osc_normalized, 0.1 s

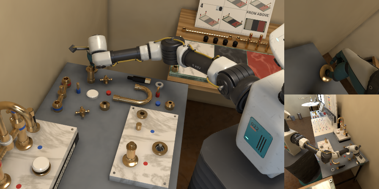R 306 -804 16, -1 -3 -100, -23 -97 3, 13, tips 14 27 124, 15 66 125, 6 43 75, -9 40 66, -21 39 59. Base. Camera 701 304 938, -39 -62 -69, -88 46 8

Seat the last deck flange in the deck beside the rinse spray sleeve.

[-0.007, -0.008, -0.004, 0.038, -0.002, -0.001, 0.72, 0.000, 0.000, 0.000, 0.000, 0.000, 0.000, 0.000, 0.000, 0.000, 0.000, 0.000, 0.000, 0.000, 0.000, 0.000, 0.000, 0.000, 0.000]
